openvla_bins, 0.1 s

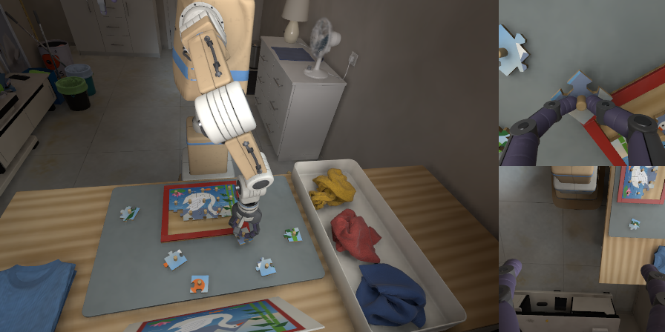R -407 -473 731, -10 73 68, 19 68 -71, 126, tips 0 -74 146, 0 74 147. L -20 222 833, -10 73 68, -94 -29 17, 7, tips 0 11 146, 0 -12 146. Base. Camera 805, 10 -73 -68

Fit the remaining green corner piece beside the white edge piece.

128 128 128 128 128 128 255 128 128 128 128 128 128 122 127 129 129 118 118 0 128 128 128 128 128 128 128 128 128
